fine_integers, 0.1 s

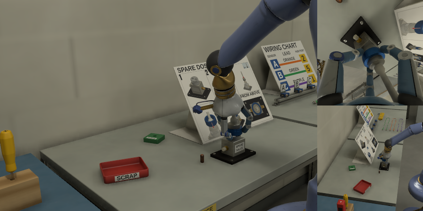R 382 -247 87, -1 -42 -91, -2 -91 42, 48, tips 0 -25 145, 32 17 146, -31 17 146. Camera 57 733 443, 50 -83 -25, -86 -51 -4
38176,-24699,8695,27107,-297,-108,4822,0,-2530,14454,3167,1662,14613,-3086,1707,14643

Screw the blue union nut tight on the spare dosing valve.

38579,-24767,8774,26267,-6881,-1564,3341,0,-1831,14138,758,893,13814,-807,573,13753
